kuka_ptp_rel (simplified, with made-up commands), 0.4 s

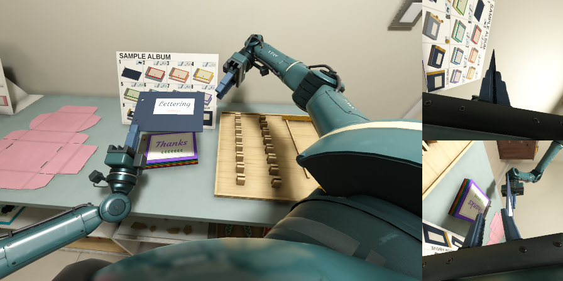R joints 76 53 -61 42 -48 114 -24, 497 -376 209, -18 86 -48, -36 40 84, 30. L joints 65 19 -104 97 118 59 -145, 521 -90 171, 75 -58 32, -25 20 95, 2. Torso joints 354. Base. Head -36 44. Camera 96 -48 486, 58 -42 -70, -59 -81 0

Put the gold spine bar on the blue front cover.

R: PTP_REL {A1 1.10, A2 3.95, A3 -3.85, A4 1.30, A5 -12.75, A6 -4.32, A7 -10.92}
L: PTP_REL {A1 0.24, A2 1.17, A3 -0.60, A4 4.19, A5 18.18, A6 0.36, A7 -12.60}
L: GRIP(0.0)
SET_torso({t1 1.1})
